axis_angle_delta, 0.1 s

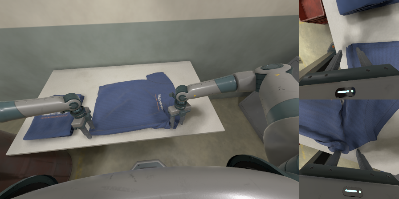R 404 -213 845, -27 -2 -96, 24 -97 -5, 59. L 399 347 847, -27 -1 -96, 96 1 -27, 59. Base. Head -5 55. Camera 128 -5 1560, 57 -5 -82, -9 -100 0

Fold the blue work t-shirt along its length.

right position: -0.1 -1.4 0.7; rotation: 0.05 -1.00 0.00 3.5; gripper: 6.2
left position: -1.5 -0.1 0.6; rotation: 0.05 -1.00 0.00 3.5
base: 0.0 0.0 0.0
head: -0.1 -0.1
